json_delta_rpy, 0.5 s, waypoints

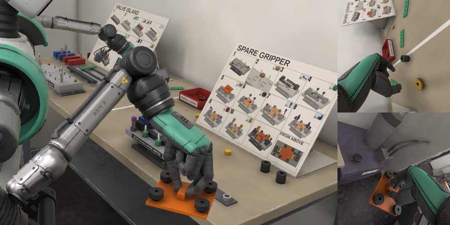R 371 -401 186, -8 -13 -99, 86 -51 0, 7, tips 15 36 123, 24 58 125, 6 58 125, -10 43 56, -22 41 51. L 494 578 70, 41 38 -83, -68 74 0, 24, tips 15 -20 124, 15 -74 126, 7 -43 74, -10 -40 66, -21 -39 60. Base. Camera 154 -1065 593, 24 90 -36, 97 -24 6

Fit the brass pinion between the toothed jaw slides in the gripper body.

{"right": {"position": {"x": 0.1, "y": -0.1, "z": 0.6}, "grip": 0.00, "thumb": {"thumb_x": 7.3, "thumb_y": 44.2, "thumb_z": -27.1}, "index": {"index_x": -5.8, "index_y": -29.7, "index_z": -16.9}, "middle": {"middle_x": -1.9, "middle_y": -23.1, "middle_z": -14.1}, "ring": {"ring_x": -0.1, "ring_y": 0.3, "ring_z": -0.2}, "little": {"little_x": 0.4, "little_y": 0.0, "little_z": 0.0}}, "left": {"position": {"x": -34.9, "y": 12.8, "z": -7.8}, "rotation": {"roll": -0.4, "pitch": 0.3, "yaw": 0.8}, "thumb": {"thumb_x": 0.1, "thumb_y": 0.1, "thumb_z": 0.0}, "index": {"index_x": 0.0, "index_y": 0.1, "index_z": 0.0}, "middle": {"middle_x": 0.0, "middle_y": 0.1, "middle_z": -0.4}, "ring": {"ring_x": 0.0, "ring_y": -0.1, "ring_z": -0.1}, "little": {"little_x": 0.1, "little_y": -0.4, "little_z": -0.2}}, "base": {"forward": 0.1, "left": 0.0, "turn_left": 0.0}}
